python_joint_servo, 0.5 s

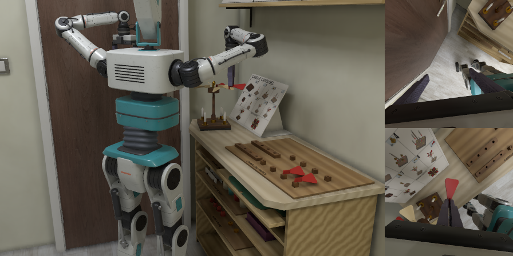R joints 116 41 -99 94 -69 98 139, 466 -204 1124, -1 0 -100, -100 -6 1, 5. L joints 16 124 17 124 137 -96 37, 262 326 1201, 0 0 -100, 0 -100 0, 128. Torso joints 409. Base. Camera -1308 -1155 1492, 79 53 -29, 56 -83 -1
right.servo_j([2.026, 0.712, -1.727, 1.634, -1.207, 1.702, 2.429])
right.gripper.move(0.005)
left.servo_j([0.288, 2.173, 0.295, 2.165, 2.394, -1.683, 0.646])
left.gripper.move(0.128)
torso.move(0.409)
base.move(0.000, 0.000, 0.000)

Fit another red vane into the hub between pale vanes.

right.servo_j([1.991, 0.305, -1.714, 1.227, -1.191, 1.695, 2.591])
right.gripper.move(0.000)
left.servo_j([0.288, 2.172, 0.296, 2.165, 2.396, -1.683, 0.646])
